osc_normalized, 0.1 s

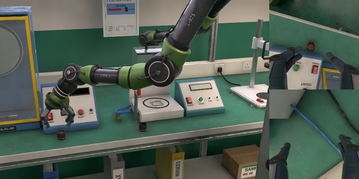R 569 -399 95, 0 0 -100, 100 0 0, 126, tips 0 -75 146, 12 74 147, -12 74 147. L 678 293 87, 25 -17 -95, 58 82 0, 64, tips 0 41 145, 12 -40 147, -12 -40 147. Camera -149 1103 636, 47 -81 -34, -87 -50 0

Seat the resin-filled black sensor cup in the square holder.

[0.000, 0.000, 0.000, 0.000, 0.000, 0.000, -1.00, 0.000, 0.000, 0.000, 0.000, 0.000, 0.000, 0.000, 0.000, 0.000, 0.001, -0.027, -0.025, 0.000, 0.000, 0.000, 0.04, 0.000, -0.013, 0.000, 0.000, 0.006, 0.000, 0.000, 0.006, 0.000]
